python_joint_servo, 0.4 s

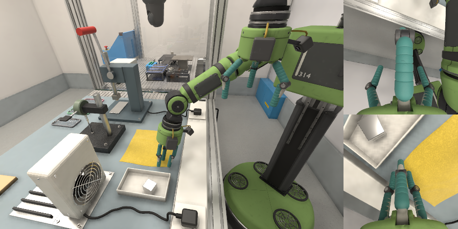R joints 99 -21 136 56 -115 -48 -60, 663 -194 22, 27 1 -96, 52 -85 13, 30. L joints 118 0 -98 59 -62 98 -122, 505 -34 295, 0 0 -100, 0 -100 0, 102. Torso joints 681. Camera 839 138 468, -46 -70 -55, -82 57 -4
right.servo_j([1.727, -0.372, 2.370, 0.980, -2.008, -0.831, -1.049])
right.gripper.move(0.030)
left.servo_j([2.053, 0.005, -1.710, 1.026, -1.090, 1.708, -2.121])
left.gripper.move(0.102)
torso.move(0.681)

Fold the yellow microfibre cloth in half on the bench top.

right.servo_j([1.702, -0.364, 2.365, 0.957, -2.003, -0.823, -1.044])
left.servo_j([2.051, 0.001, -1.710, 1.017, -1.090, 1.710, -2.126])
